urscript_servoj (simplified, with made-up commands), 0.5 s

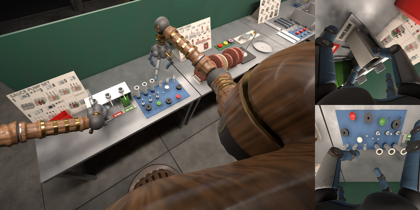R joints 52 54 -64 86 50 -107 -28, 737 -410 1086, 0 0 -100, 68 73 0, 70, tips 0 -45 179, 145 0 159, 0 44 178, -146 0 157. L joints 32 75 -132 106 8 -68 26, 701 112 931, 72 2 -70, -2 100 0, 51, tips 0 34 178, 116 0 177, 0 -37 178, -116 0 177. Torso joints 544. Base. Camera 99 -35 1772, 45 -25 -86, -48 -88 0
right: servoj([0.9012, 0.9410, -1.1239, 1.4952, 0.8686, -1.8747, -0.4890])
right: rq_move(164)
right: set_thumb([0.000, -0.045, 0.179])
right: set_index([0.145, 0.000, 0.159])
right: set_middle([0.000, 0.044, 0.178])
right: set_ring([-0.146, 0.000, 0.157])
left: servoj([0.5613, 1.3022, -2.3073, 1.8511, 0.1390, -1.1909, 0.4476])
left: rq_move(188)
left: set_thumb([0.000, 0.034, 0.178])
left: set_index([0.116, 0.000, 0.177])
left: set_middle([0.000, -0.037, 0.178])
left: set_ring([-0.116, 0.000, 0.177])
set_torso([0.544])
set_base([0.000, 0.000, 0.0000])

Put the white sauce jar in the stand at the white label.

right: set_thumb([0.000, -0.044, 0.178])
right: set_index([0.146, 0.000, 0.158])
right: set_ring([-0.145, 0.000, 0.158])
left: servoj([0.5563, 1.3021, -2.2979, 1.8248, 0.1457, -1.1701, 0.4377])
left: rq_move(208)
left: set_thumb([0.000, 0.031, 0.177])
left: set_middle([0.000, -0.032, 0.176])
